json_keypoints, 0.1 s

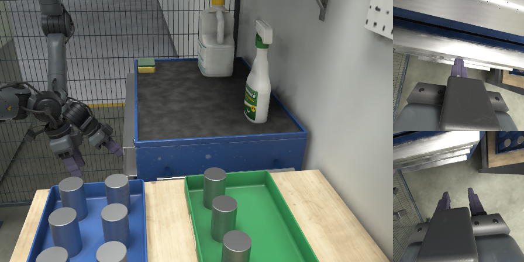R 136 -61 821, 25 0 -97, 0 -100 0, 45. L 239 172 723, 64 0 -77, 0 -100 0, 0. Camera 337 -972 1430, 14 87 -48, 99 -15 2
{"right": {"points": [105.2, -60.7, 936.8, 135.6, -28.5, 820.7, 135.8, -93.1, 820.8]}, "left": {"points": [161.9, 172.8, 815.1, 238.7, 162.4, 722.9, 238.7, 182.4, 722.8]}}

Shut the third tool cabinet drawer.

{"right": {"points": [105.4, -60.6, 936.8, 135.8, -28.4, 820.6, 136.0, -93.0, 820.8]}, "left": {"points": [164.3, 173.7, 814.9, 241.3, 163.5, 722.9, 241.3, 183.7, 722.8]}}
